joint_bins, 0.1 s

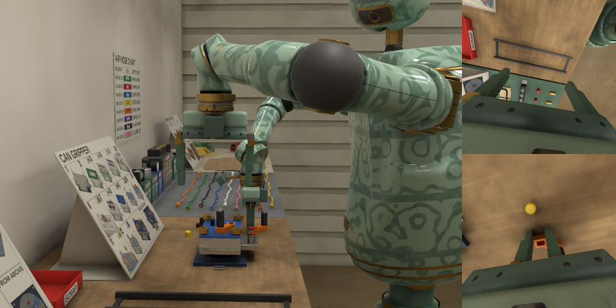R joints 101 48 -127 120 -125 70 -126, 378 -231 14, 1 0 -100, 3 -100 0, 23. L joints 105 56 -88 116 138 -119 13, 423 254 233, 1 1 -100, -100 -3 -1, 108. Torso joints 354. Base. Camera 324 1140 384, 8 -99 -12, -100 -8 0

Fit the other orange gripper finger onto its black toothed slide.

130 129 128 130 129 130 127 0 128 128 128 128 128 128 128 250 128 128 128 128
